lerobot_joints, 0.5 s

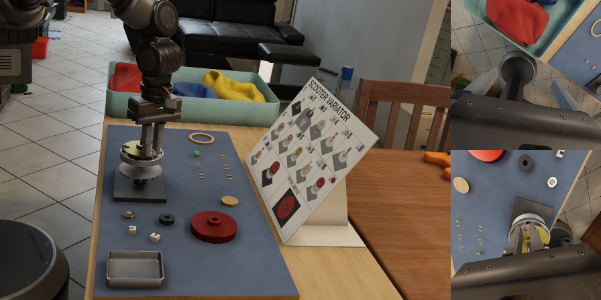R joints 3 126 -31 118 -50 20 17, 291 -601 131, 0 0 -100, -99 -13 0, 15. L joints 150 -3 -113 103 -47 53 -156, 386 -28 324, 0 0 -100, 0 -100 0, 110. Torso joints 597. Base. Camera -190 -1580 623, 52 75 -40, 85 -52 13
{"right_j1.pos": 3.3, "right_j2.pos": 125.7, "right_j3.pos": -31.0, "right_j4.pos": 118.0, "right_j5.pos": -50.5, "right_j6.pos": 20.0, "right_j7.pos": 16.6, "right_grip.pos": 14, "left_j1.pos": 150.1, "left_j2.pos": -3.1, "left_j3.pos": -112.6, "left_j4.pos": 102.5, "left_j5.pos": -46.8, "left_j6.pos": 52.7, "left_j7.pos": -155.5, "left_grip.pos": 100, "t1.pos": 596.7, "forward.pos": 0.0, "left.pos": 0.0, "turn_left.pos": 0.0}

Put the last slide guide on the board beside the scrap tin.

{"right_j1.pos": 3.9, "right_j2.pos": 126.8, "right_j3.pos": -30.6, "right_j4.pos": 117.9, "right_j5.pos": -50.9, "right_j6.pos": 21.5, "right_j7.pos": 16.6, "right_grip.pos": 12, "left_j1.pos": 150.1, "left_j2.pos": -3.1, "left_j3.pos": -112.6, "left_j4.pos": 102.5, "left_j5.pos": -46.8, "left_j6.pos": 52.7, "left_j7.pos": -155.5, "left_grip.pos": 100, "t1.pos": 596.7, "forward.pos": 0.0, "left.pos": 0.0, "turn_left.pos": 0.0}
